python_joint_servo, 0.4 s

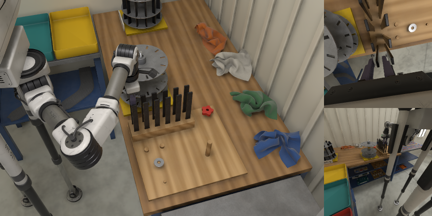R joints 63 98 -77 136 -75 93 63, 559 39 1029, 0 1 -100, 22 -98 -1, 24. Torso joints 687. Base. Camera 616 -812 1987, 4 64 -77, 100 -7 0
arm.servo_j([1.095, 1.702, -1.345, 2.382, -1.315, 1.622, 1.091])
arm.gripper.move(0.024)
torso.move(0.687)
base.move(0.000, 0.000, 0.000)

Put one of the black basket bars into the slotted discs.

arm.gripper.move(0.000)
